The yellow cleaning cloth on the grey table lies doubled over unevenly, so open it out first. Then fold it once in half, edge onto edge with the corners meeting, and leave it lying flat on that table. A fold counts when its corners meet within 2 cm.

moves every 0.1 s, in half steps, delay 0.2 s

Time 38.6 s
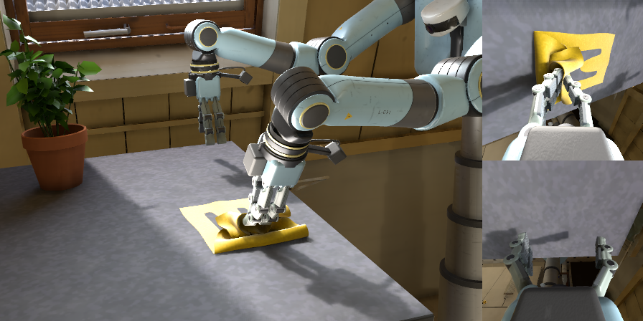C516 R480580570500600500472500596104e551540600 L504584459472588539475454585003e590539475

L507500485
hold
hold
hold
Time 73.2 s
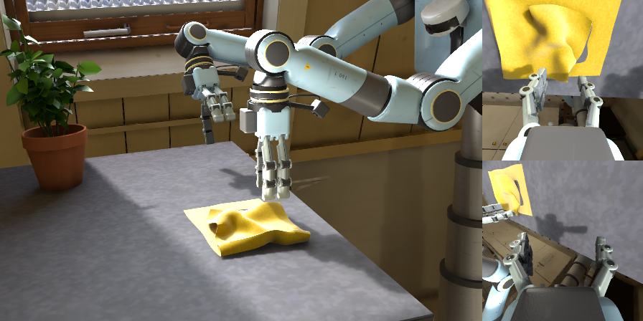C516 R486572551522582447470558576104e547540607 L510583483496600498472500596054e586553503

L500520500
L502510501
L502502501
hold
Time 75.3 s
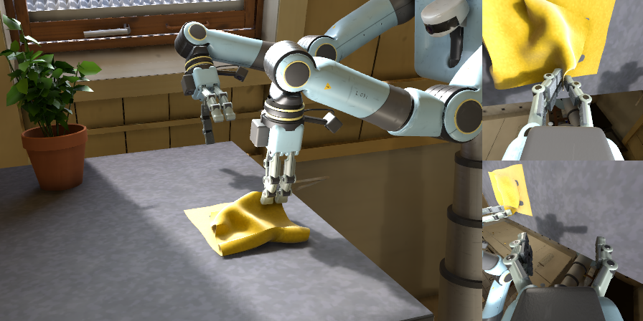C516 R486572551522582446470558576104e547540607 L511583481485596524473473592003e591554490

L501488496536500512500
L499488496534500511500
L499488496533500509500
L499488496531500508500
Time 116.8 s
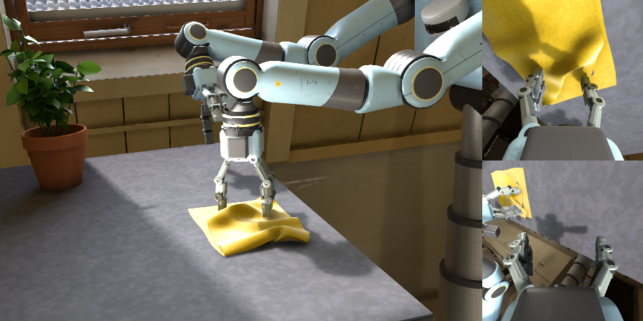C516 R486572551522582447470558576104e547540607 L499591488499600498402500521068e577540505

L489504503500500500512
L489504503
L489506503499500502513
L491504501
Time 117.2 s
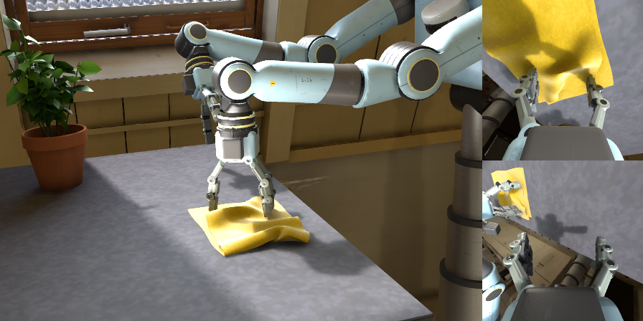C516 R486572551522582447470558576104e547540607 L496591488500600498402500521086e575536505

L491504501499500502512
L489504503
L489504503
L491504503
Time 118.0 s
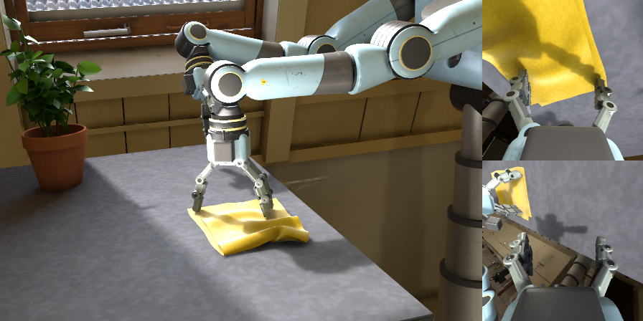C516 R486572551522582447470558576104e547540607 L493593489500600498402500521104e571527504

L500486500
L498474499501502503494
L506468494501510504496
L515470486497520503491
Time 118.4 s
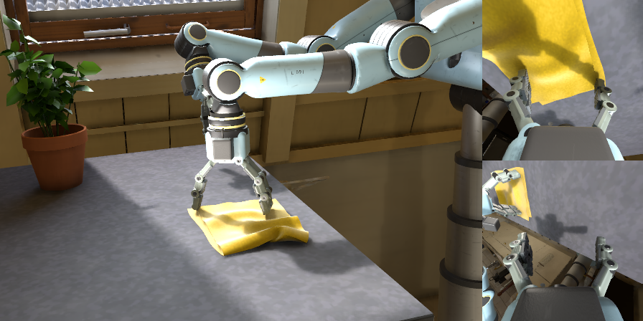C516 R486572551522582447470558576104e547540607 L493590489500600498402500522102e572528504

L523480480495528503500
L527488477497534501488
L529492476497536501500
L529492476495536503492
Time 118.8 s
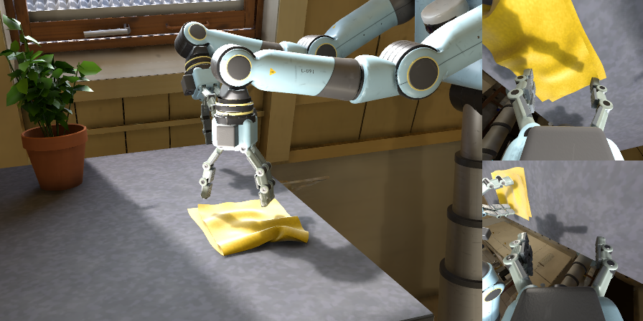C516 R486572551522582446470558576104e547539607 L497585485496600497408498540087e576539504

L528492478495534503500
L527492477495534503492
L527490475496536501500
L529492476496536501492
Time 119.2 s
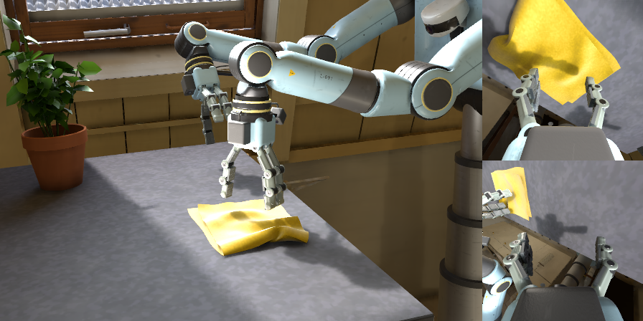C516 R486572551522582446470558576104e547539607 L502584480493600495422497562073e582547502

L527492477497534503500
L527492477497534503493
L526492479496534501500
L524492479496532501496
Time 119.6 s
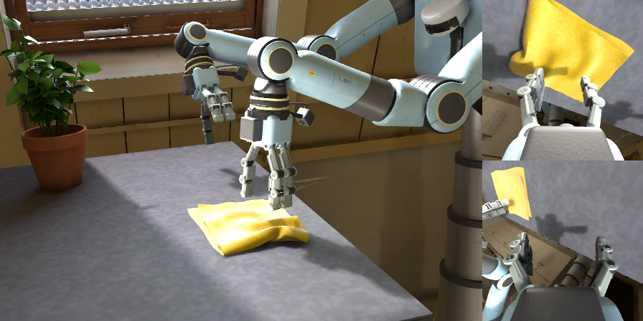C516 R486572551522582446470558576104e547539607 L507582476489599495438497578064e585551500

L520494484497526501500
L517496487497518501500
L508498494500510500500
hold
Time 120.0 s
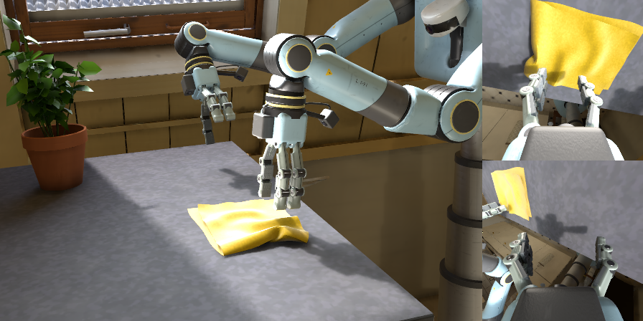C516 R486572551522582447470558576104e547539607 L512581471487599495457499590056e591556496

L500498500
hold
L502500501500498500497
L502508501501498496497
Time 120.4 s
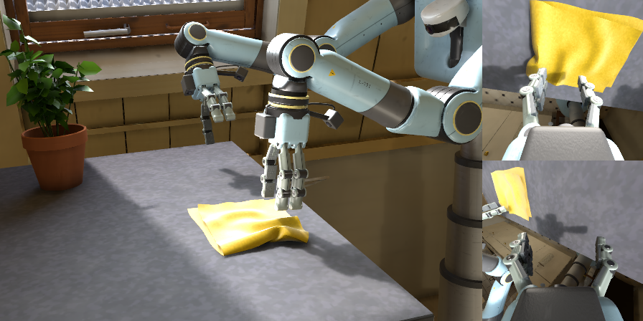C516 R486572551522582447470558576104e547540607 L513581471487599495459499591056e591555495

L502516501503498492500
L502522501504498489500
L504526501504496489497
L504522501503496491500
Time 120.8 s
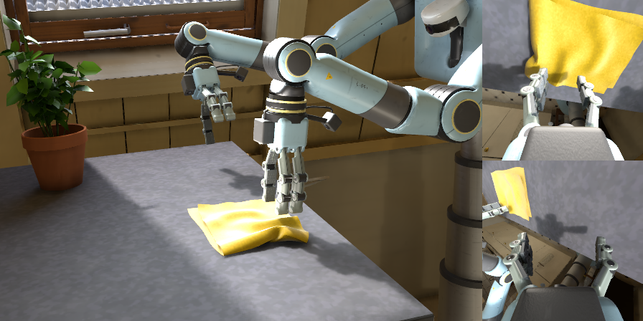C516 R486572551522582447470558576104e547540607 L513584471492600497457500590053e589554495

L503514499502498494500
hold
hold
hold
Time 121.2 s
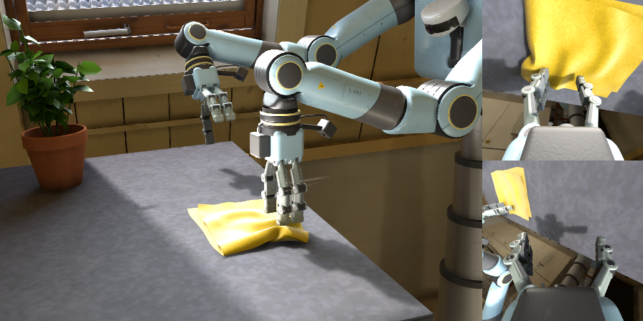C516 R486572551522582447470558576104e547540607 L513588471497600498456500590050e588553495

L502502501
L500508500
L500510500
L501510503
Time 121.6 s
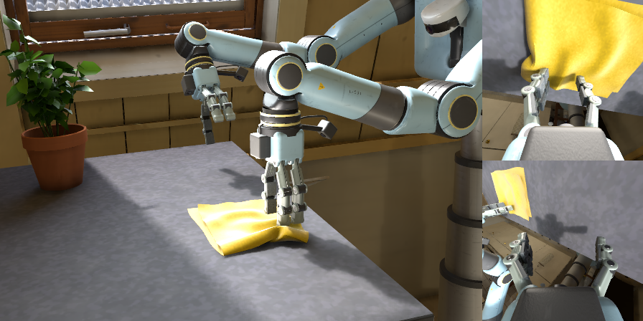C516 R486572551522582447470558576104e547540607 L513588471497600498456500590050e588553495

L501510503
L502510501
L500510500
L500498500
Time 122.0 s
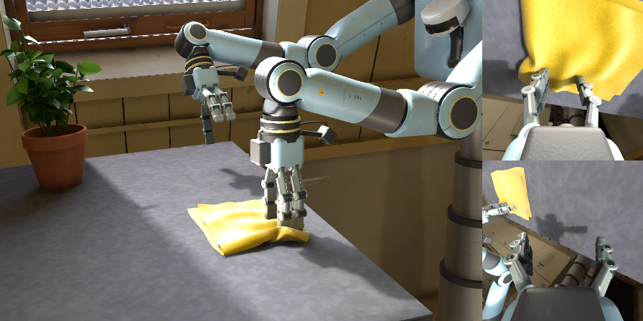C516 R486572551522582447470558576104e547539607 L513591471497600498456500590050e589553495

hold
hold
L502500501
hold
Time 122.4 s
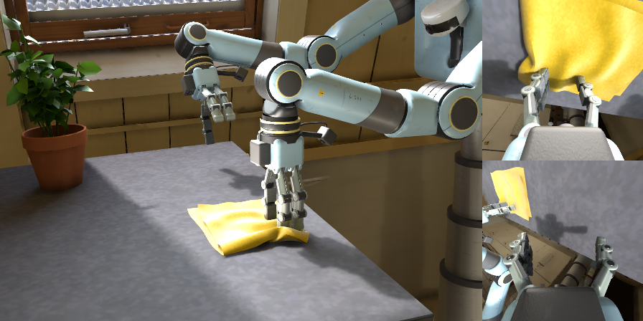C516 R486572551522582447470558576104e547540607 L513591471497600498456500590050e589553495

hold
L500500500
L500502500
L500504500498500499507
hold
L499504504500500500514
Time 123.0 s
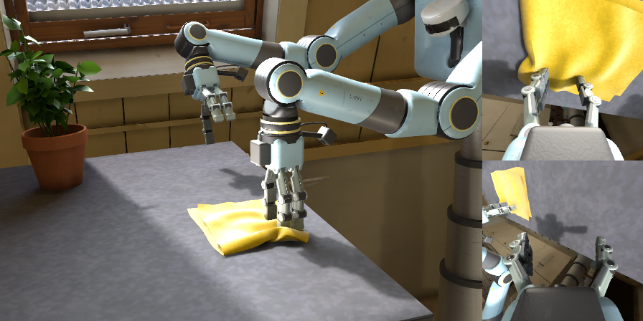C516 R486572551522582447470558576104e547539607 L513591471497600498456500590050e589553496

L498504506
L497504508
L497506508
hold
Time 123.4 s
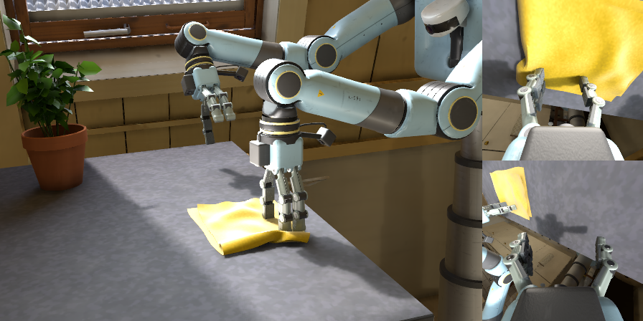C516 R486572551522582447470558576104e547540607 L513591472497600498456501590063e588553496

hold
hold
hold
L497486503501502503500
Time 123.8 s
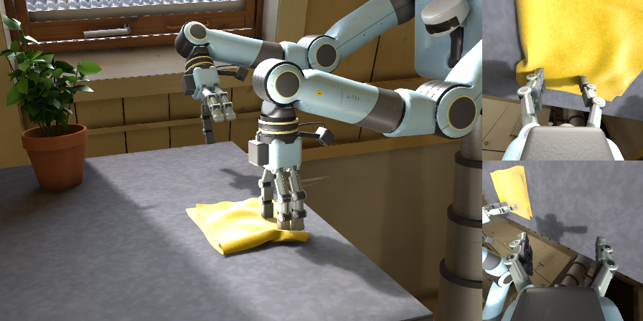C516 R486572551522582447470558576104e547540607 L512591472497600498456501590063e588553496

L494472506500506506503
L489466509497514508500
L487472515496524505506
L484480516497532503500
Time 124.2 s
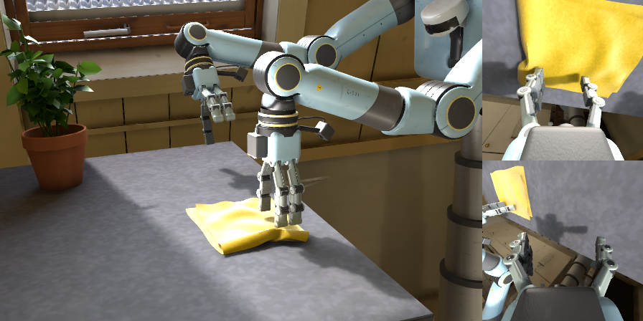C516 R486572551522582447470558576104e547540607 L511587473493600497460500592068e588553497

L482490517500536500504
L481496519500536500500
L480494521498536499504
L482494521498538499500
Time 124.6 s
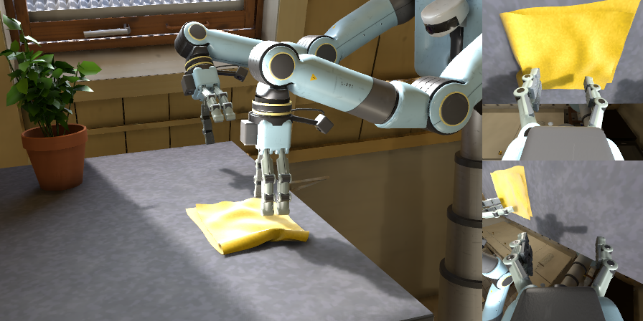C516 R486572551522582447470558576104e547539607 L507584477492600498484500599075e585551499

L483492520498538499504
L481494519498538499500
L481494519498536499500
L484496522500536500500
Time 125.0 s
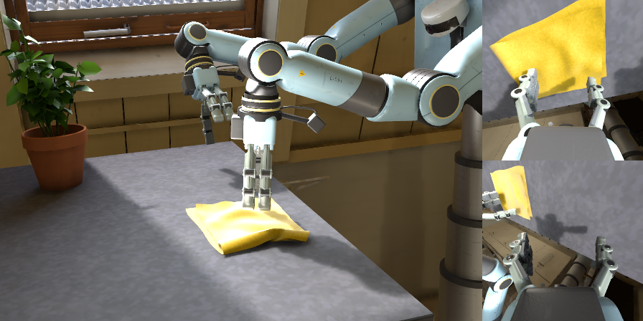C516 R486572551522582447470558576104e547540607 L503583481492600499513502599083e582547501

L486498523500538500500
L489500526500538500500
L489500526500536500500
L490502524500536500500
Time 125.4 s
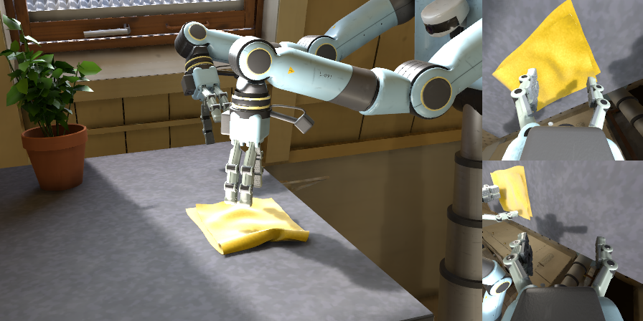C516 R486572551522582447470558576104e547540607 L500583486492600501540502592083e580544503

L490502524502538501500
L491502527502538501500
L491502527500536500500
L489500526500536500500
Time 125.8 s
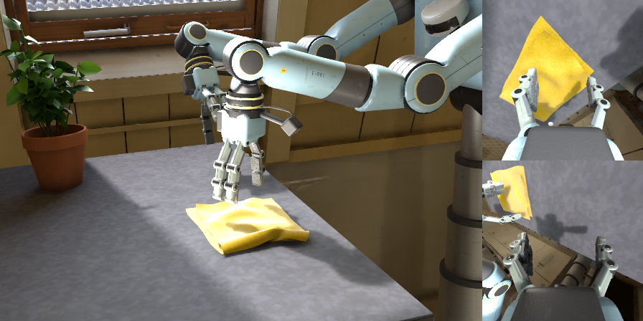C516 R486572551522582447470558576104e547540607 L498583492493600504564501577083e578543506

L490500524500538500500
L490502524502538501500
L492504525502536501500
L492504523500534500500
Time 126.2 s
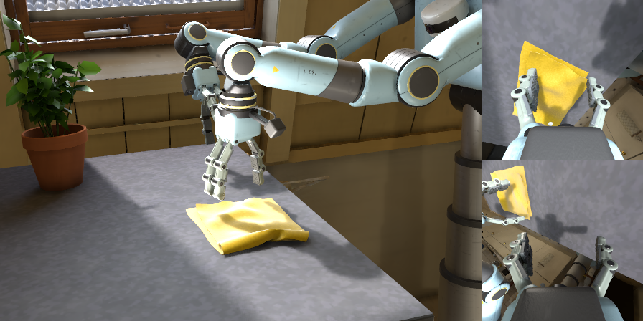C516 R486572551522582447470558576104e547540607 L496584496494600505580501559083e577540507

L493508521500532500500
L495512515499528502500
L497514509499520502500
L501510504500510500500
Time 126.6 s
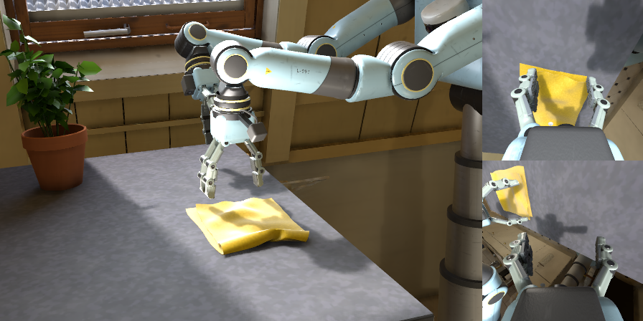C516 R486572551522582447470558576104e547540607 L494586501496600507593501535083e575537509

hold
hold
L499504497
L497510495497500501500
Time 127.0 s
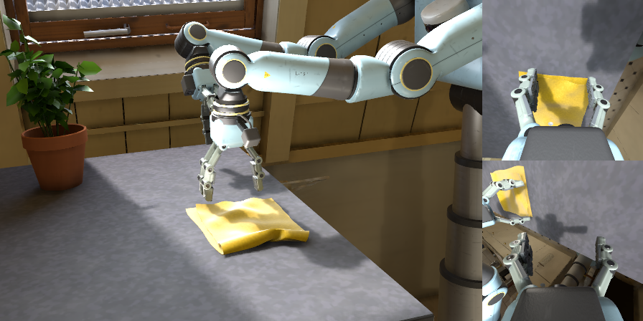C516 R486572551522582447470558576104e547540607 L494587502496600507595501531083e574537510

L497510495
L499508497
L499504497
hold
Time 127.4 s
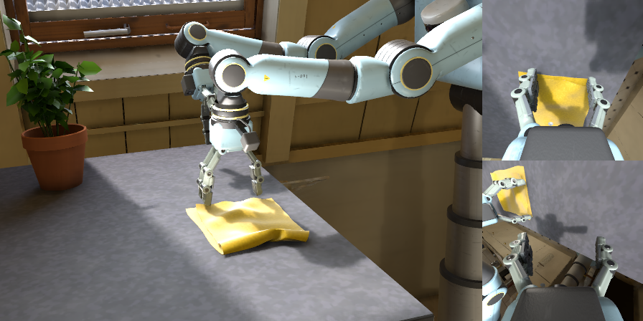C516 R486572551522582447470558576104e547540607 L493589501496600506595502531083e574536509

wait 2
L502500501
L502506501
L502510501
L500512500
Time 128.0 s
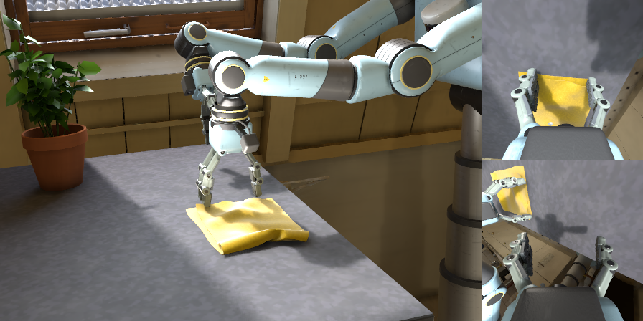C516 R486572551522582447470558576104e547540607 L493590501496600506595502531083e574536509

L500510500
L502500501
hold
L500500500
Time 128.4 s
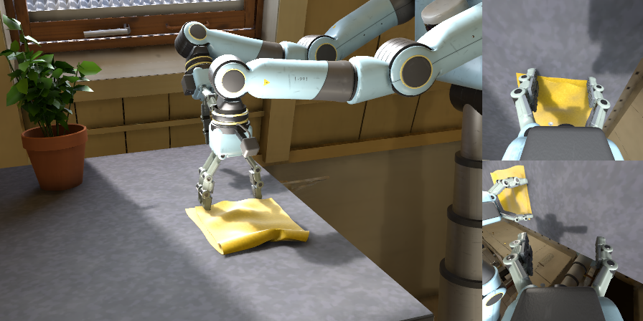C516 R486572551522582446470558576104e547539607 L493591501496600506595502531083e574536509

hold
hold
hold
hold
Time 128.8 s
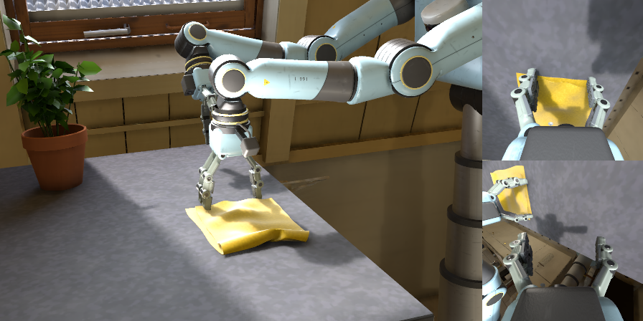C516 R486572551522582447470558576104e547539607 L493591501496600506595502531083e574536509

L502502501501500498500
L500504500501500496508
L498506499
L496506499503500499515
L494504498
L494504498
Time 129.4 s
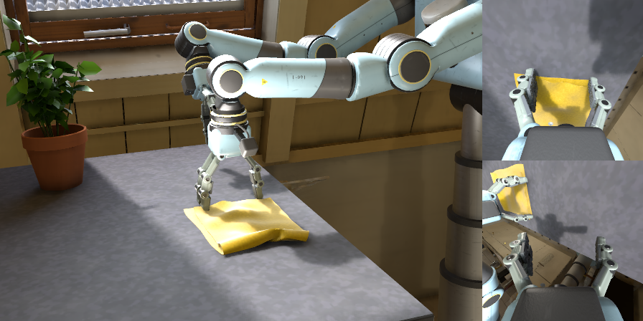C516 R486572551522582447470558576104e547540607 L492592501497600506595501531094e573532508

L496504499
L498504499
hold
hold
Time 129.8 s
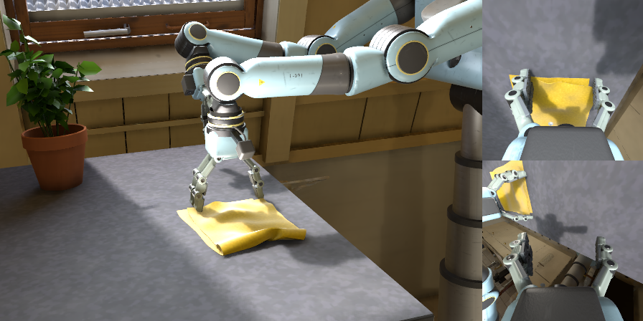C516 R486572551522582447470558576104e547540607 L491592500497600507595500531099e571529508

L502502501
hold
hold
hold
